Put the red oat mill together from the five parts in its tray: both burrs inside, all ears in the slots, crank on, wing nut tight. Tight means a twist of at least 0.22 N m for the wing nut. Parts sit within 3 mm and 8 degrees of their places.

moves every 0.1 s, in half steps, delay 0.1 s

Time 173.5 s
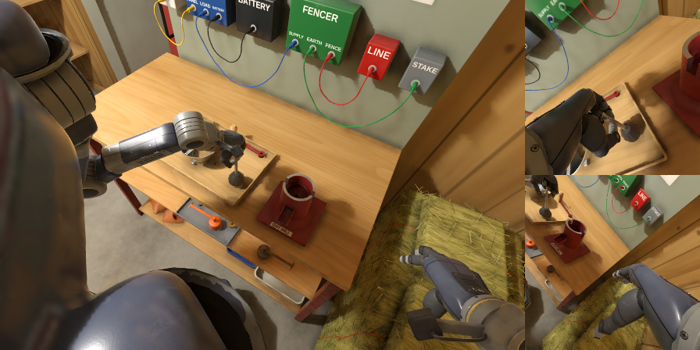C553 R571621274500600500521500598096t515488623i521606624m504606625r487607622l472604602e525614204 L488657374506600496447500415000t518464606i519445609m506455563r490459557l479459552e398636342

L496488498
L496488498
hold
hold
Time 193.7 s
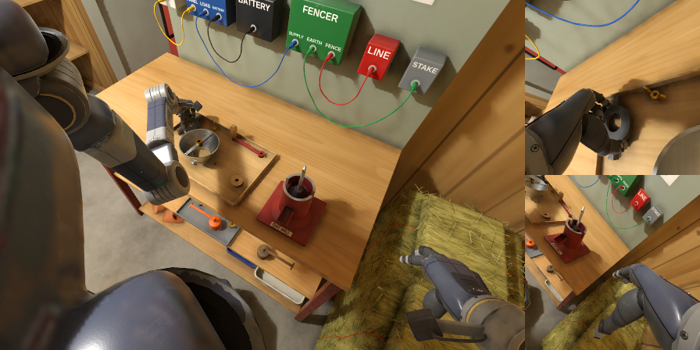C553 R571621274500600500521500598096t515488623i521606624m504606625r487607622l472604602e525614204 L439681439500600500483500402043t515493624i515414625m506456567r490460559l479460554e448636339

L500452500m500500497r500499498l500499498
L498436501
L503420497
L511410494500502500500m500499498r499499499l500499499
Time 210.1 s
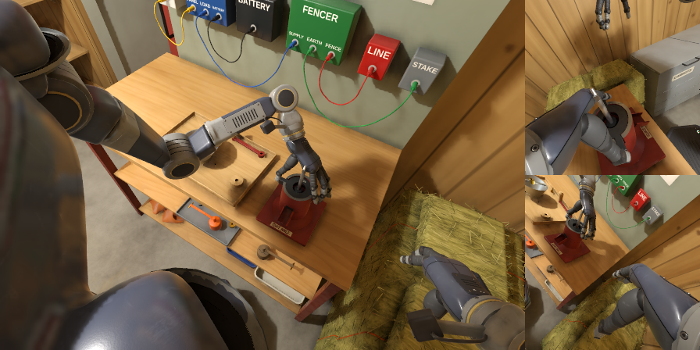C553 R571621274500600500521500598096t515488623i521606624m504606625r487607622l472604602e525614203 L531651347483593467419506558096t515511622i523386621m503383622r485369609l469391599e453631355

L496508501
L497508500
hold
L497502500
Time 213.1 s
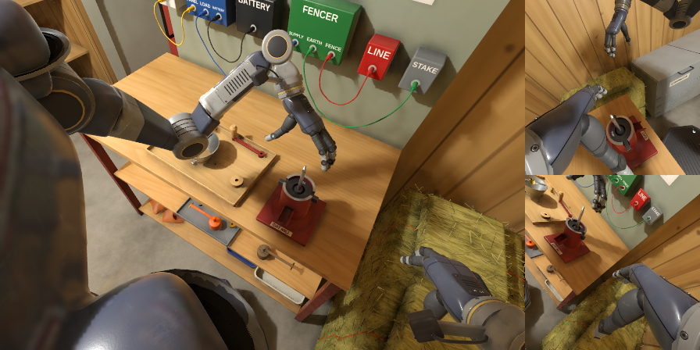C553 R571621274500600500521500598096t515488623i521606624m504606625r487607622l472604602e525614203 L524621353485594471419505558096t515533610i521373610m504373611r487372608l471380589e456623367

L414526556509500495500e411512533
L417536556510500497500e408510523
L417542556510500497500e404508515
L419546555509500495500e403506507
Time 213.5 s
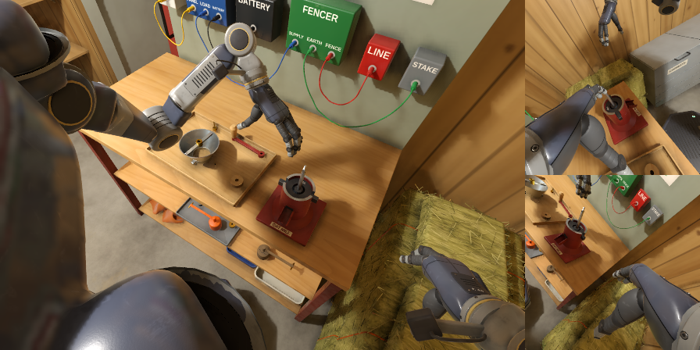C553 R571620274500600500521500598096t515488623i521606624m504606625r487607622l472604602e525614203 L508625364489597477419504558096t515533610i521373610m504373611r487372608l471380589e436626375

L420546554509498495500e405504500
L420546554510498497500e409498496
L421546556510500497500e411492495
L423544557510500497500e418490491
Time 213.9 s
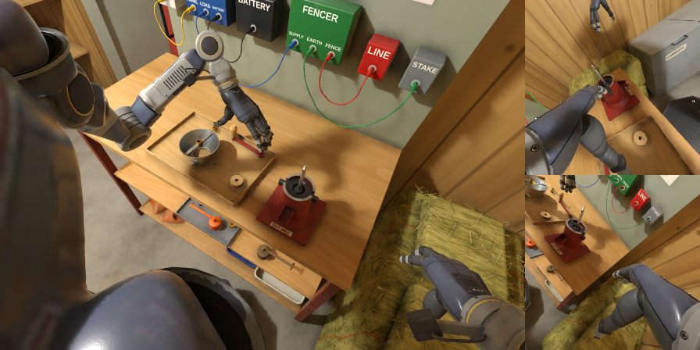C553 R571621274500600500521500598096t515488623i521606624m504606625r487607622l472604602e525614204 L489636378493599485419503558096t515533610i521373610m504373611r487372608l471380589e415627374

L423544557509500495500e434498479
L423542554511500494500e440496476
L423542551510498497500e444494476
L426540549510498497500e459498474
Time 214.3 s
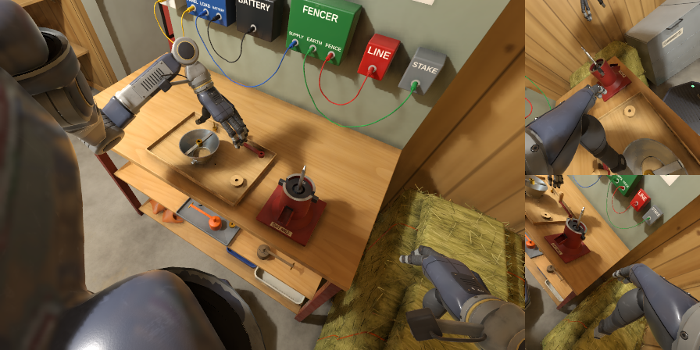C553 R571621274500600500521500598096t515488623i521606624m504606625r487607622l472604602e525614204 L474645389496600491419502558096t515533610i521373610m504373611r487372608l471380589e399626370

L433538544509500495500e471502474
L442534539507500497500
L455526531
L476512514503500500500
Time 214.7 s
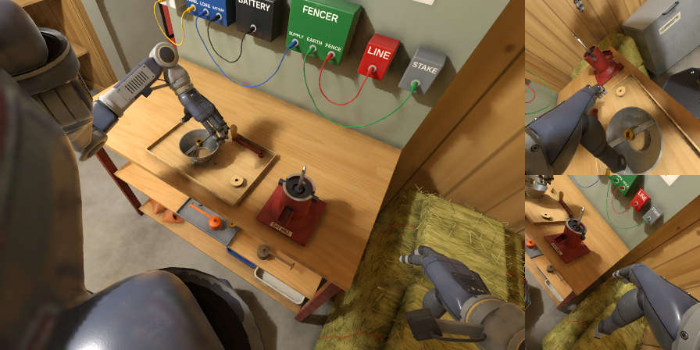C553 R571620274500600500521500598096t515488623i521606624m504606625r487607622l472604602e525614204 L458655401500600499418501558096t515533610i521373610m504373611r487372608l471380589e392626364

L493502503
hold
hold
hold
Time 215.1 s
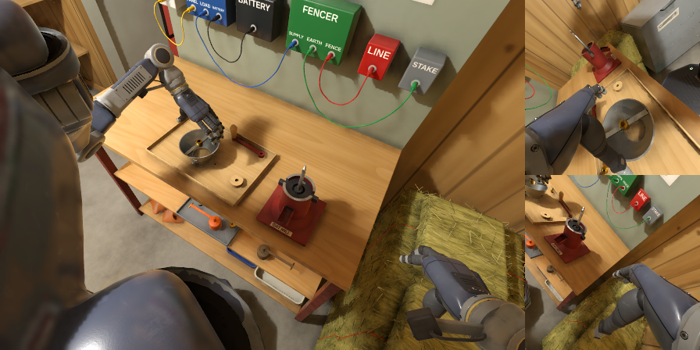C553 R571620275500600500521500598096t515488623i521606624m504606625r487607622l472604602e525614204 L455657403500600500418500558096t515533610i521373610m504373611r487372608l471380589e391626364

hold
hold
L500500497
hold
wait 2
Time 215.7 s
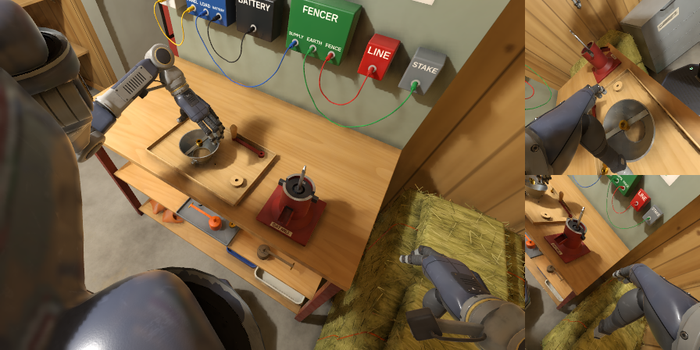C553 R571620274500600500521500598096t515488623i521606624m504606625r487607622l472604602e525614204 L455657403500600500418500558096t515533610i521373610m504373611r487372608l471380589e391626364

hold
Lt500497503i500504504m501502502r500504502
Lt502491507i501511509m501507506r499526508l500510508
Lt499484511i502517512m502513510r501571494l504548516
Lt500483510i502516510m502516511r502578467l507575493
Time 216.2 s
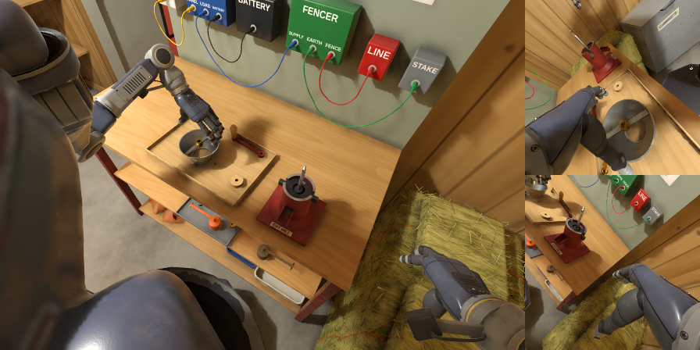C553 R571620274500600500521500598096t515488623i521606624m504606625r487607622l472604602e525614204 L455657403500600500418500558096t516528614i522380616m505377615r487390614l471387596e391626364

Lt500487507m501514508r503554455l507565462
Lt501494503i501505503r501518468l503531456
Lr501503485
Lr501501493l501501494
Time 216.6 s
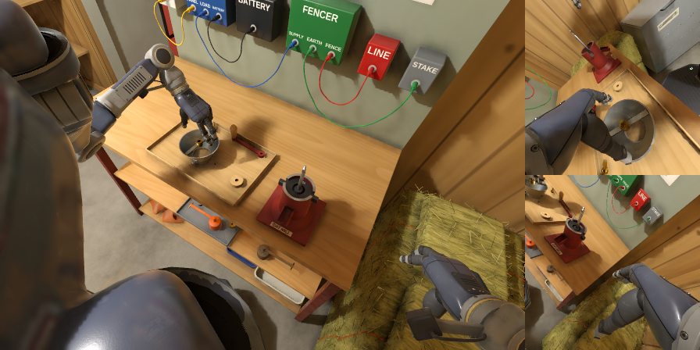C553 R571620274500600500521500598096t515488623i521606624m504606625r487607622l472604602e525614204 L455657403500600500418500558096t515513623i524393624m506393625r490460573l478461568e391626364

L499504498t500494502i500505501m500506500r501500496l500500497
L497518497t500486502i500513501m500512500r500500498
L498530494i500511500m500512500
L498536494t499489500m500512500
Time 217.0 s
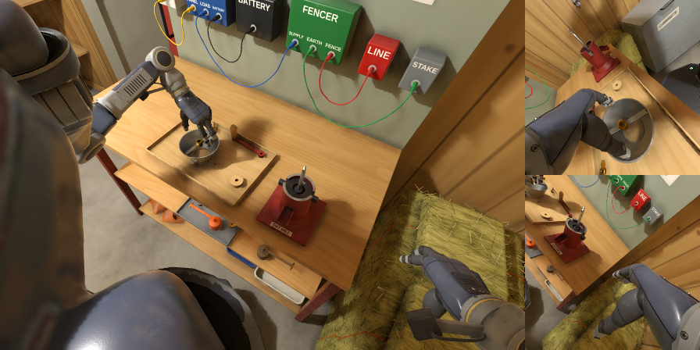C553 R571620274500600500521500598096t515488623i521606624m504606625r487607622l472604602e525614204 L455658402500600500418500558090t516507625i524402627m506400625r490460566l478461560e392626363

L497536497t499492499i500507499m500512500
L497530500t500491499i500511500m500512500
L497520500t500490500i500512500m500512500
L499510498t500490500i500505500m500505500
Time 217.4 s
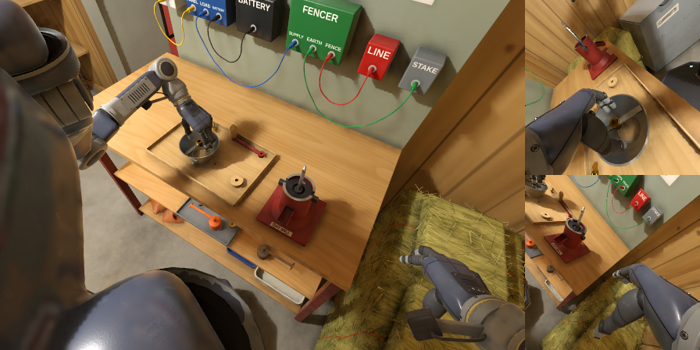C553 R571620274500600500521500598096t515488623i521606624m504606625r487607622l472604602e525614204 L455667402500600500418500558059t515491624i524417626m506417625r490460566l478461560e393629360

Lt500496500i500505500m500504500
Lt500497500
Lt500498500m500503500
Lt500497500i500505500m500505500
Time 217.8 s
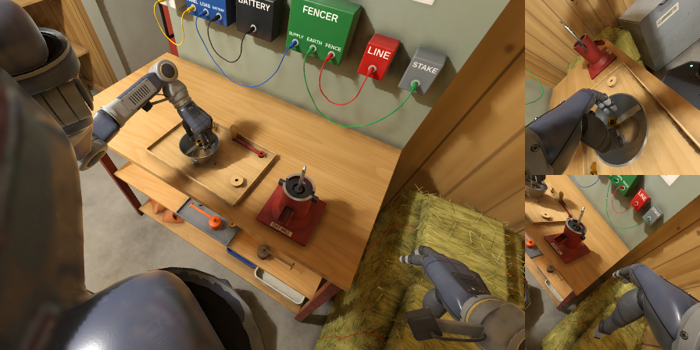C553 R571620274500600500521500598096t515488623i521606624m504606625r487607622l472604602e525614204 L455667402500600500418500558046t515485624i524423626m506423625r490460566l478461560e393629359

Lt500496500i500505500m500505500
Lt500496500i500505500m501505500
Lt500496500i500505500m501505500
Lt500496500i500506500m500505500
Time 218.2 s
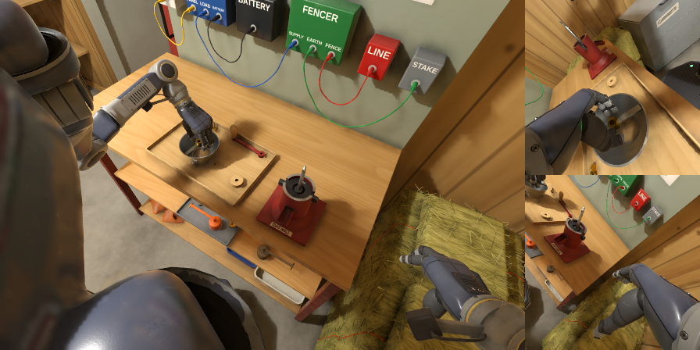C553 R571620274500600500521500598096t515488623i521606624m504606625r487607622l472604602e525614204 L455667402500600500418500558036t515480624i524428626m506429625r490460566l478461560e393629359

Lt500496500i500506500m500505500
Lt500495500i500506500m500505500
Lt500495500i500506500m500505500
Lt500495500i500506500m500505500
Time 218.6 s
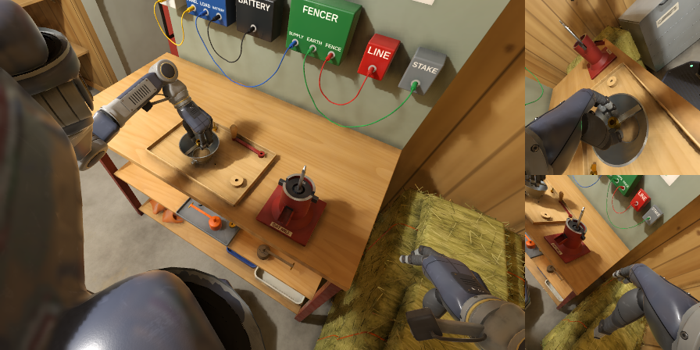C553 R571620274500600500521500598096t515488623i521606624m504606625r487607622l472604602e525614204 L455667402500600500418500558024t515475625i524436626m507435625r490460566l478461560e393629359

Lt500495500i500506500m500505500
Lt500495500i500506500m500505500
Lt500499500i500501500m500505500
Lt500494498i499504498m500503498
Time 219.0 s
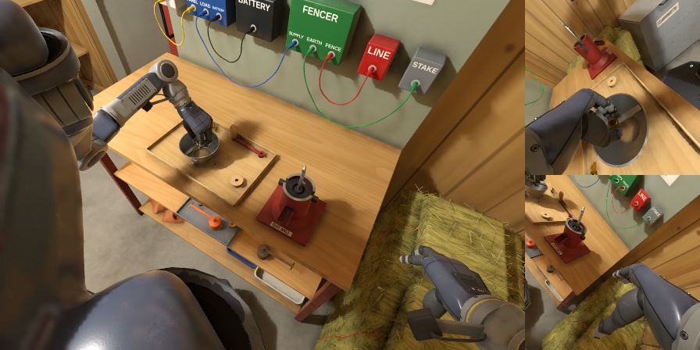C553 R571620274500600500521500598096t515488623i521606624m504606625r487607622l472604602e525614204 L455667402500600500418500558016t515471625i524441626m507440626r490460566l478461560e393629359

Lt501486496i498507497m499505497r500500497l501499498
Lt501483495i498508497m499506496
Lt501486496i499507498m500505498r500500497l501499497
Lt501486496i499508498m500506498r500500497
Lr500500497l500500498
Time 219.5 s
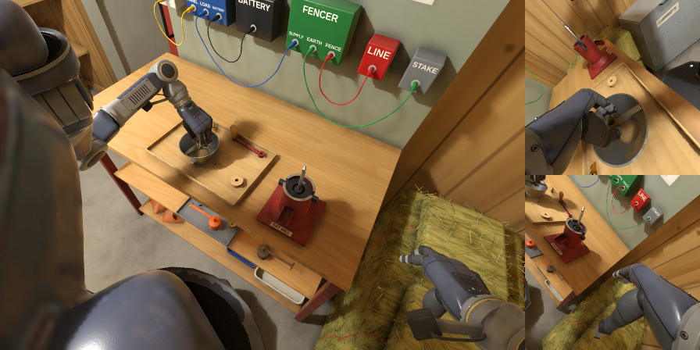C553 R571620274500600500521500598096t515488623i521606624m504606625r487607622l472604602e525614204 L455667402500600500418500558014t515470624i524441626m506441625r490460563l479460557e393629359

Lt501485496i498508497m499507497r500500497l500500498
Li498508497r500500497l500500498
Lt501484495l500499498
L497494500m500507497r500499497l500499498
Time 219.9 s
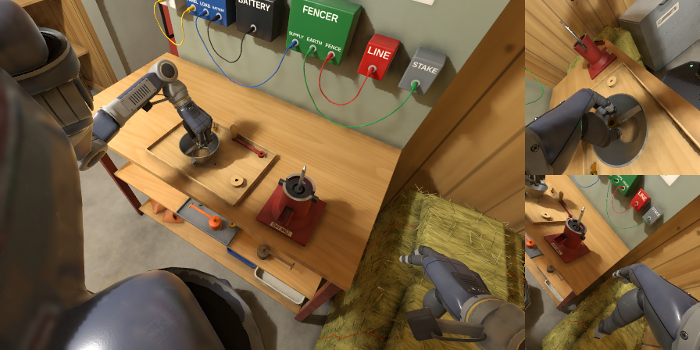C553 R571620274500600500521500598096t515488623i521606624m504606625r487607622l472604602e525614204 L455667402500600500418500558013t515470624i524442626m506441625r490460560l479460555e393629359

L497478500t502483495i498509497l500499498
L499458498500498500500l500499498
L503440497500496500500m500508496r500499499e491486518
L511428491500492500500t502481494i498510496m500509496e492486519
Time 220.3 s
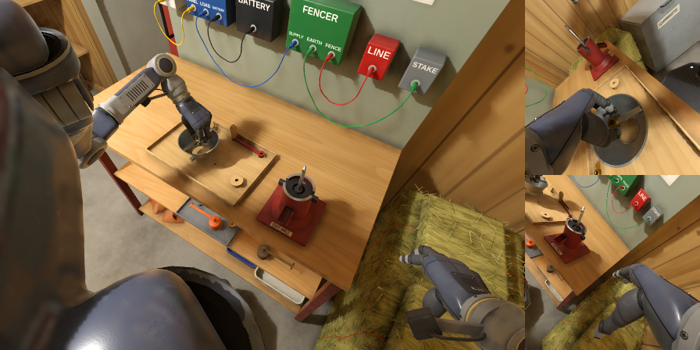C553 R571620275500600500521500598096t515488623i521606624m504606625r487607622l472604602e525614204 L455661402500600500418500557013t515470624i524442626m506441625r490459557l478459552e393628360

L530424476500482500500r499498499e502496509
L546426465502472499500e510506500
L557438456500466500500e516512495
L562448455500462500500e522514495
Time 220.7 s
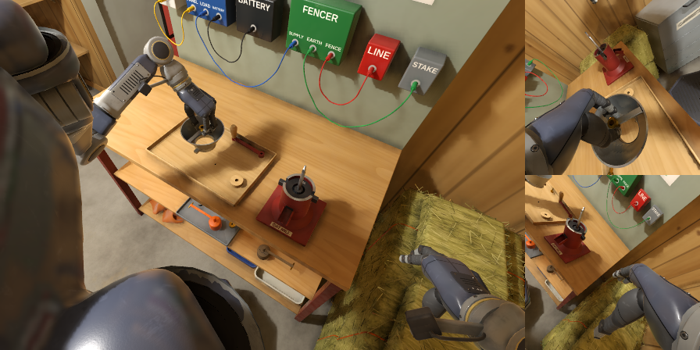C553 R571620275500600500521500598096t515488623i521606624m504606625r487607622l472604602e525614204 L463646397500600501410499543013t515470624i524443625m507441625r490457556l478458551e393627362

L562452455499462498500e524512498
L563454457499462498500e526508507
L563456457500460500500e528502519
L560456457500460500500e531496529
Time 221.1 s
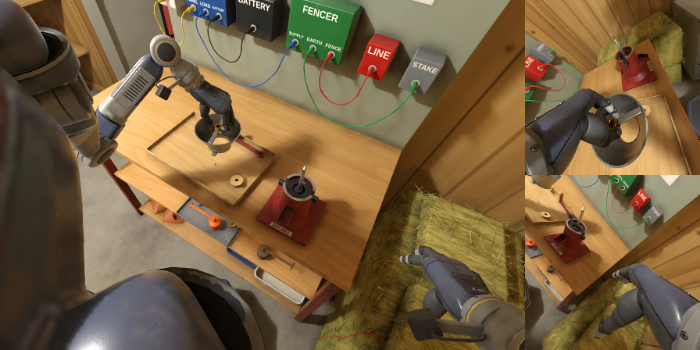C553 R571620274500600500521500598096t515488623i521606624m504606625r487607622l472604602e525614204 L477636387499600500401499515013t515470624i524443625m507441625r490457556l478458551e398629363

L560454457499462498500e538490541
L562452455499462498500
L560452454502460499500
L560452454502460499500
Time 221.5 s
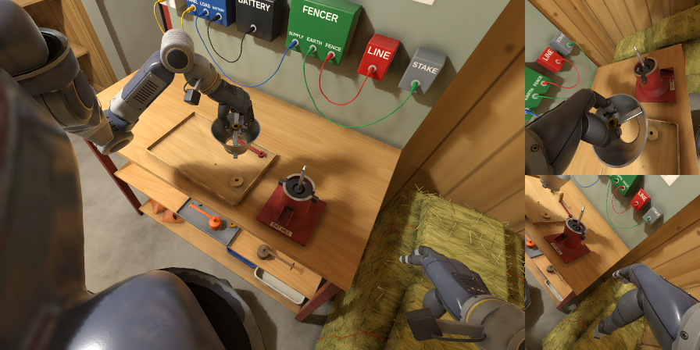C553 R571621274500600500521500598096t515488623i521606624m504606625r487607622l472604602e525614204 L491626378499600500401499486013t515470624i524443625m507441625r490457556l478458551e407627371

L560452454499462498500
L563454454499462498500
L562454455500460500500
L562452455500460500500e623424537
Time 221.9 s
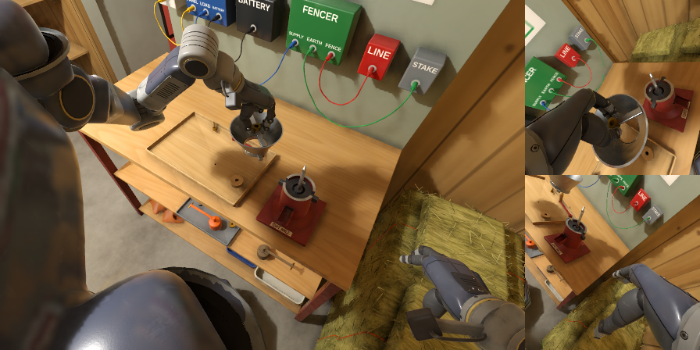C553 R571621274500600500521500598096t515488623i521606624m504606625r487607622l472604602e525614204 L505616368499600500409500458013t515470624i524443625m507441625r490457556l478458551e427619384

L560452454500462500500e614402536
L559454455500462500500t503481494i499508497e609386527
L557454456499462498500e598368519
L557456456499462498500e588358504
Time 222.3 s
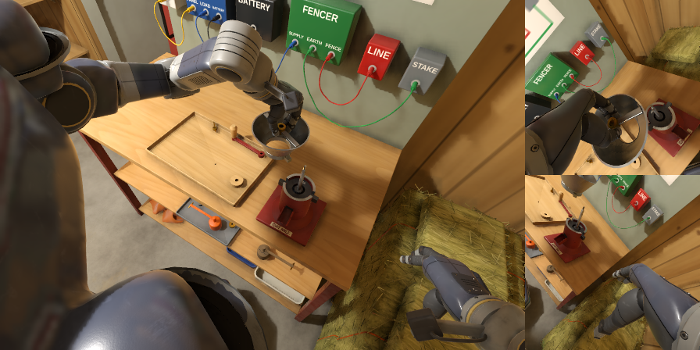C553 R571621274500600500521500598096t515488623i521606624m504606625r487607622l472604602e525614204 L519607358499600500425499434013t515470624i524443625m507441625r490457556l478458551e453599391

L558462454500462500500e581366483
L553478457500464500500e569394468
L539516469499472498500e545438469
L523554481499482498500e522470482
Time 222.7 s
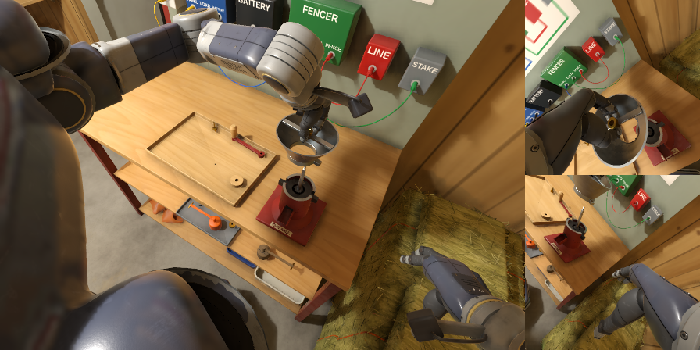C553 R571621274500600500521500598096t515488623i521606624m504606625r487607622l472604602e525614204 L531601349499600500446499416013t515470624i524443625m507441625r490457556l478458551e471571388

L508574494e503486497
L498574501e497488503
L495564504e497492503
L496546501e500502503
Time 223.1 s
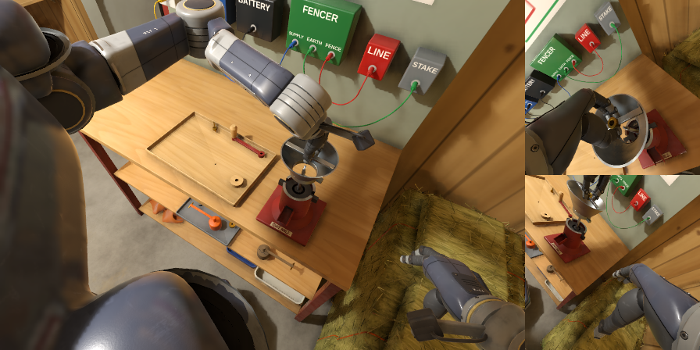C553 R571620274500600500521500598096t515488623i521606624m504606625r487607622l472604602e525614203 L534617348499600500450499413013t515470624i524443625m507441625r490457556l478458551e473566386

L496522498
hold
hold
hold
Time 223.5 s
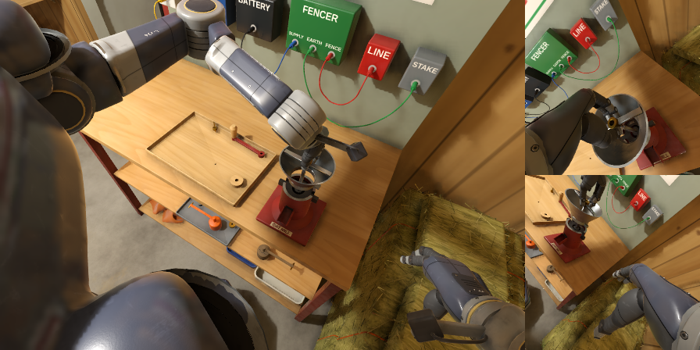C553 R571621274500600500521500598096t515488623i521606624m504606625r487607622l472604602e525614203 L534622347499600500450499413013t515470624i524443625m507441625r490457556l478458551e473567386

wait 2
L496496501
L494496502
hold
Lt503481494m499510495
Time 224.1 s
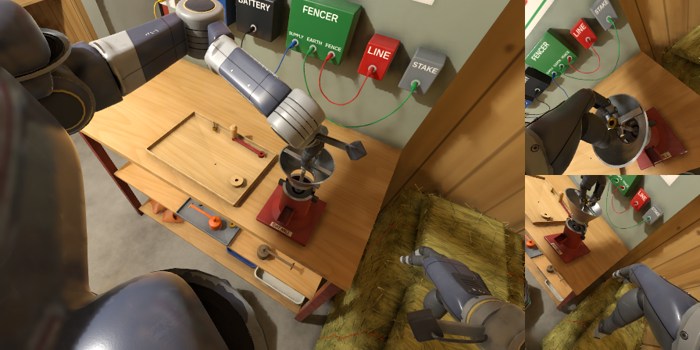C553 R571621274500600500521500598096t515488623i521606624m504606625r487607622l472604602e525614203 L533622348499600500450499413013t515470624i524443625m507441625r490457556l478458551e473567387

hold
hold
L497500500502498499500
L499506498504496499500
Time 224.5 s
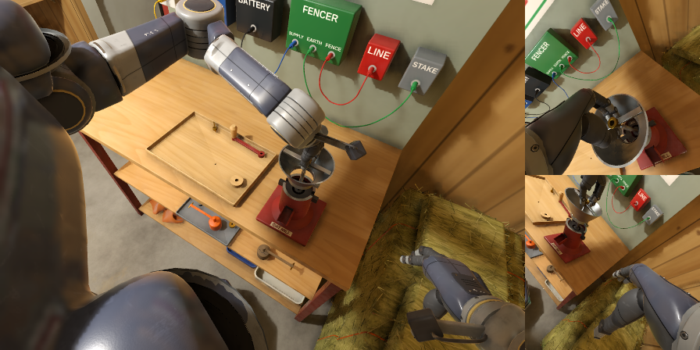C553 R571621274500600500521500598096t515488623i521606624m504606625r487607622l472604602e525614203 L533622348499600500450499413013t516470624i524443625m506441625r490457556l478458551e473567387

L497508497504496499500
L496508498502496499500
L494508499
L496508501500496500500
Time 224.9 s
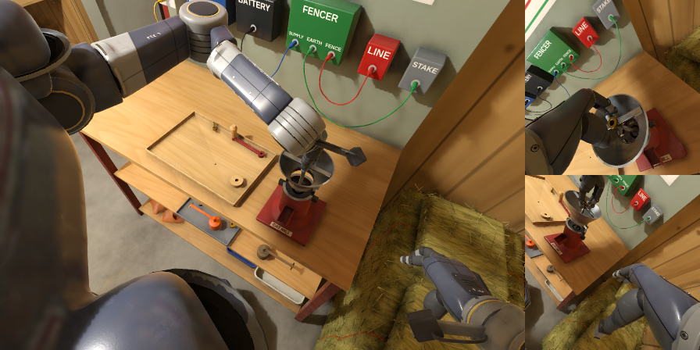C553 R571621274500600500521500598096t515488623i521606624m504606625r487607622l472604602e525614203 L534624347500600502453502412013t516470624i524443625m506441625r490457556l478458551e474568385

L496508501
L497508500500498500500
L497510500500498500500
L497510500
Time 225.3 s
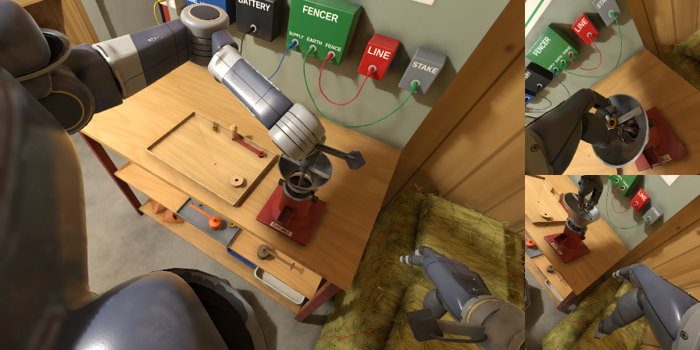C553 R571621274500600500521500598096t515488623i521606624m504606625r487607622l472604602e525614203 L533626347499600502455501411012t516470624i524443625m506441625r490457556l478458551e475569385

L497508500500498500500
L497508500500496500500
L496508498
L496508498
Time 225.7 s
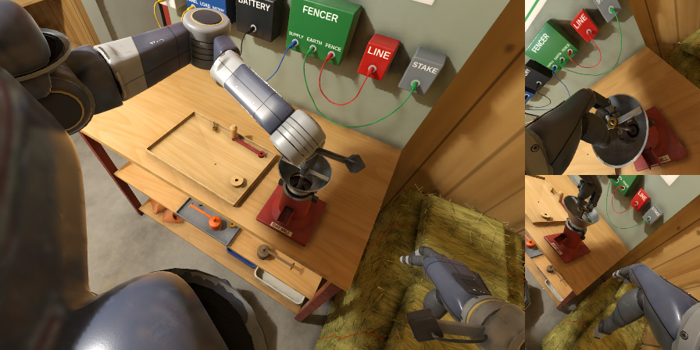C553 R571621274500600500521500598096t515488623i521606624m504606625r487607622l472604602e525614203 L534629347499600502457501410012t516470624i524443625m506441625r490457556l478458551e475571384

L497508500
L499508498500498497500
L499508498
L497508500500500500500
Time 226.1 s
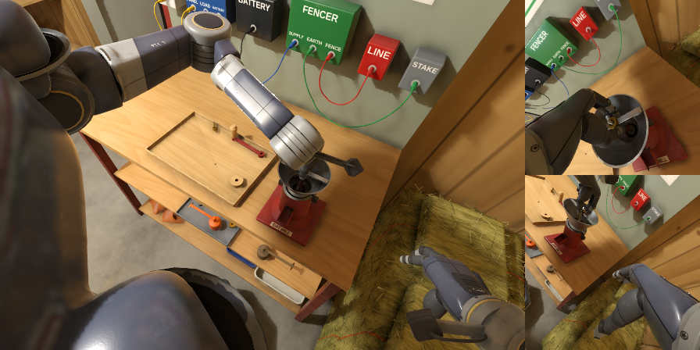C553 R571621274500600500521500598096t515488623i521606624m504606625r487607622l472604602e525614203 L534631347500600502457502410012t516470624i524443625m506441625r490457556l478458551e475572384

L497510500
L497510500e500500500
L497512500e500500500
L497496500e498504501
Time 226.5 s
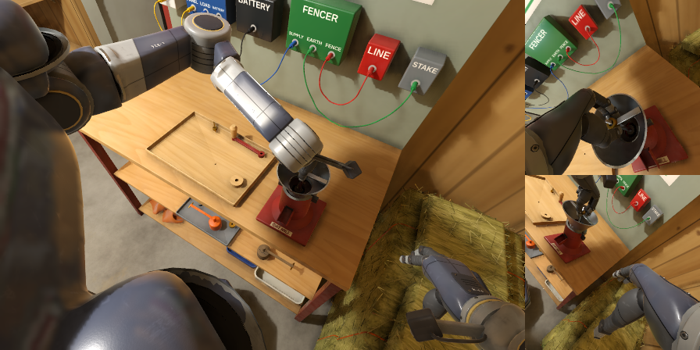C553 R571620274500600500521500598096t515488623i521606624m504606625r487607622l472604602e525614204 L533633347500600502457502410012t516470624i524444625m506441625r490457556l478458551e476573384

hold
hold
L497498500
hold
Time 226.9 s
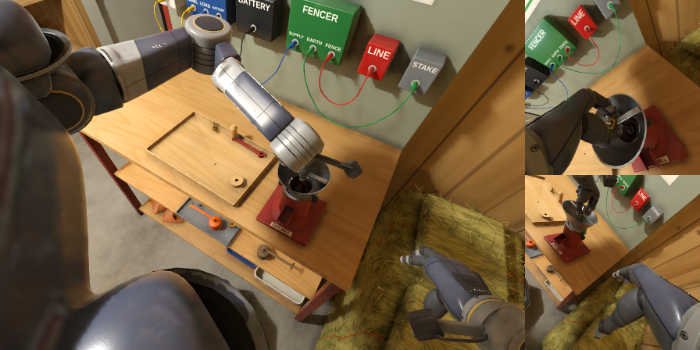C553 R571621274500600500521500598096t515488623i521606624m504606625r487607622l472604602e525614203 L534632347499600502457502410011t517469624i524444625m506441625r490457556l478458551e475574384

hold
L496496498
L496494498t500482494i498507498
L494492499
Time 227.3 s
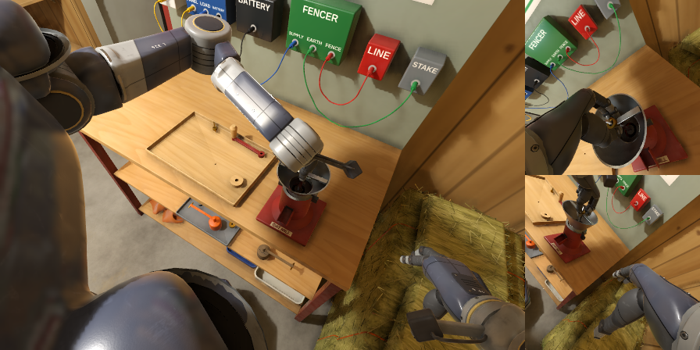C553 R571621274500600500521500598096t515488623i521606624m504606625r487607622l472604602e525614203 L534632347500600502457502410011t517469624i524444625m506441625r490457556l478458551e475574384

L494494499500504500500
hold
L496500501
L497502500
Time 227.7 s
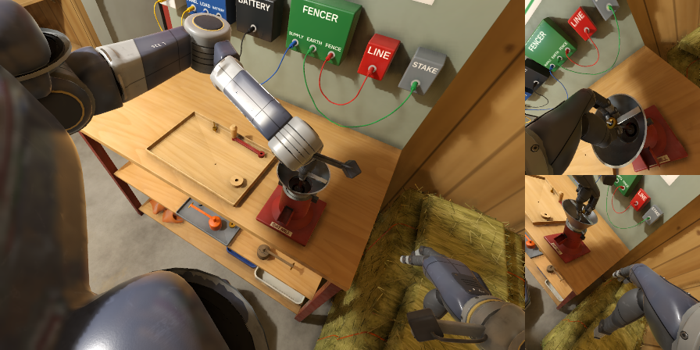C553 R571621274500600500521500598096t515488623i521606624m504606625r487607622l472604602e525614203 L533632347500600502456502410012t516469624i524443626m506441625r490457556l478458551e475573384

L497504500
L497506500
L494506499
L494504499
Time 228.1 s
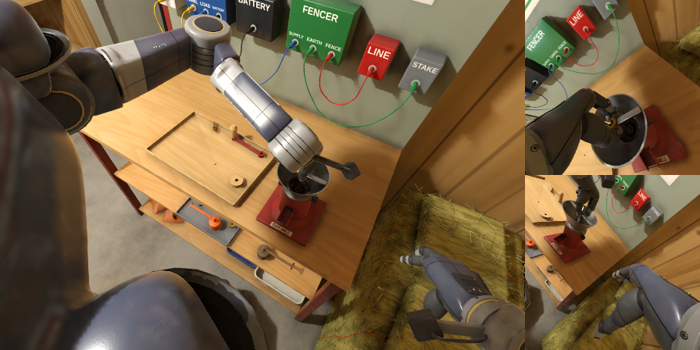C553 R571621274500600500521500598096t515488623i521606624m504606625r487607622l472604602e525614203 L533633347499600502456502410012t517469624i524443626m506441625r490457556l478458551e475574384

L496504501t499482494
L496506501
L496506501
L497504500
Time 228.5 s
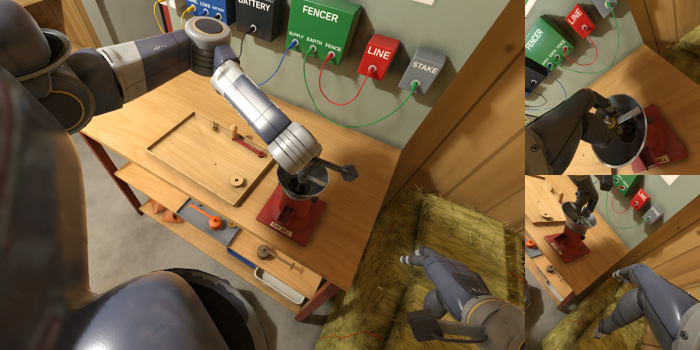C553 R571621274500600500521500598096t515488623i521606624m504606625r487607622l472604602e525614203 L533635347500600502455502410011t516469624i524443626m506441625r490457556l478458551e475575384

hold
hold
L498498501
hold
hold
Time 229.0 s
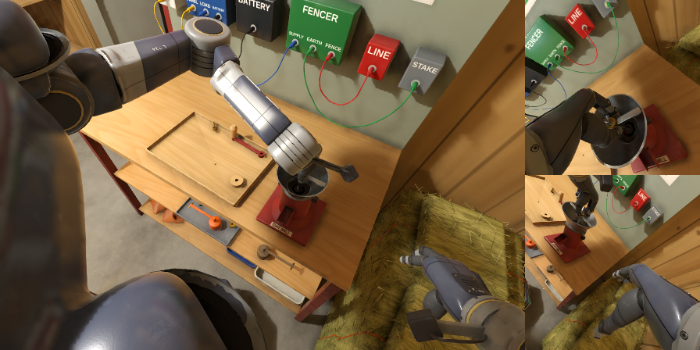C553 R571621274500600500521500598096t515488623i521606624m504606625r487607622l472604602e525614204 L534635347499600502456502410011t516469624i524444625m506441625r490457556l478458551e475575384

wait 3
Lt498482494
hold
hold
Lt499491498i499503499m500505498
Lt501500500i500499500m500501500
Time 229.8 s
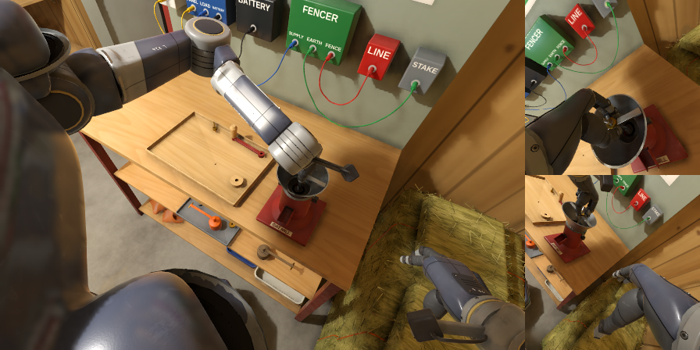C553 R571621274500600500521500598096t515488623i521606624m504606625r487607622l472604602e525614203 L534635347499600502456502410011t515469624i524444625m506441625r490457556l478458551e475575384

Lt501501500i500498500m500499500
Lt500502500i500497500m500497500
Lt500503500i500496500m500496500
Lt500507500i500489500m500492500r500501502l500500501
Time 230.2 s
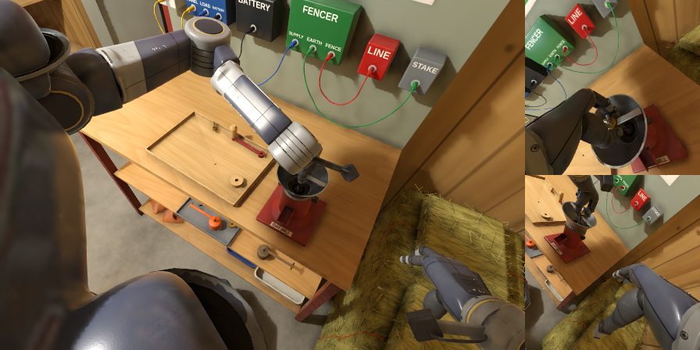C553 R571621274500600500521500598096t515488623i521606624m504606625r487607622l472604602e525614203 L534635347499600502456502410017t516472625i524441625m506438625r490457556l478458551e475575384

Lt500514500i500482500m500485500r501503503l500500503
Lt499510500r500502506l501502505
Lr500501504l501501503
Ll501502504
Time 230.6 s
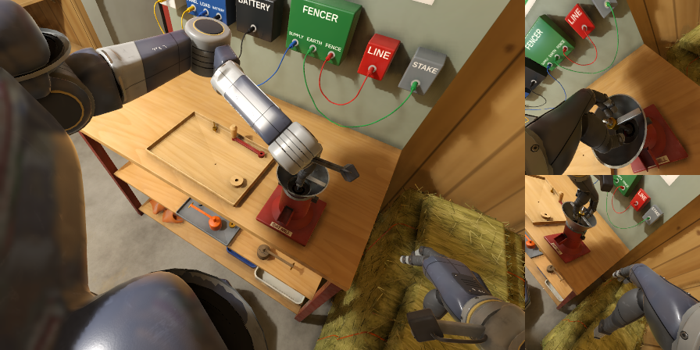C553 R571621274500600500521500598096t515488623i521606624m504606625r487607622l472604602e525614203 L534635347499600502456502410044t515484625i524424626m506424625r490460561l478459555e475575384

Lr500500502
Ll500501503
L496490501r500500502
L494472499r500500502
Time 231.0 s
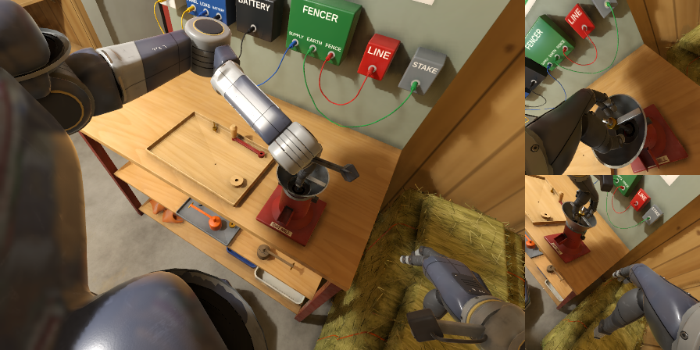C553 R571621274500600500521500598096t515488623i521606624m504606625r487607622l472604602e525614203 L534635347499600502456502410046t515484625i524422626m506422625r490460563l479461558e475575384

L491452502r500500502
L488436507r500500502e493458511
Re503500503 L479444525500502500500e478442523
L466470550500504500500e451454542
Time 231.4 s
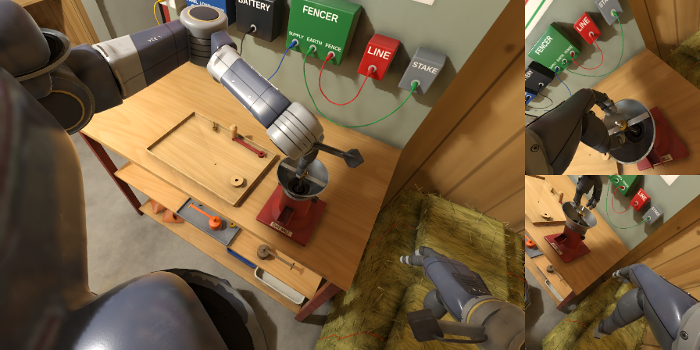C553 R571621274500600500521500598096t515488623i521606624m504606625r487607622l472604602e525614203 L532624348500600502455502411046t515484625i524422626m506422625r490460566l478461559e474570385

L453504569499506498500e431484551
L444530581497506500500e413508557
L442542585498506501500e405514554
Re500502500 L441542583500506500500e400524545
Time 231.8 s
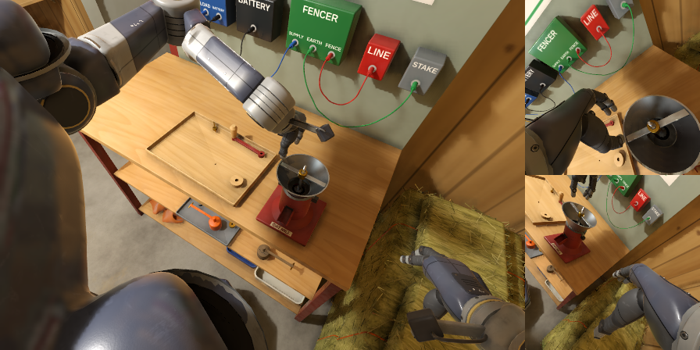C553 R571620274500600500521500598096t515488623i521606624m504606625r487607622l472604602e525614204 L524625361500600502452501412046t515484625i524422626m506422625r490460566l478461559e460565396

L443542582500506500500
L444544584500506500500
L444548584500504500500e397510519
L444550581499504498500e402504509
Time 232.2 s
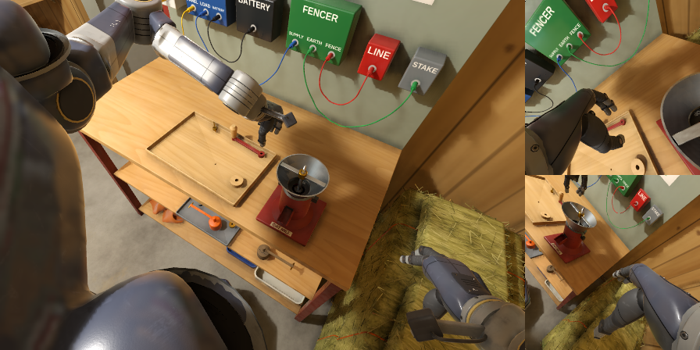C553 R571620274500600500521500598096t515488623i521606624m504606625r487607622l472604602e525614204 L512635380499600501448501415046t515484625i524422626m506422625r490460566l478461559e437570404

L444548581499506498500e402506502
L440546582500506500500e408508494
L439546580500506500500e414506489
L443546579499506498500e425504486
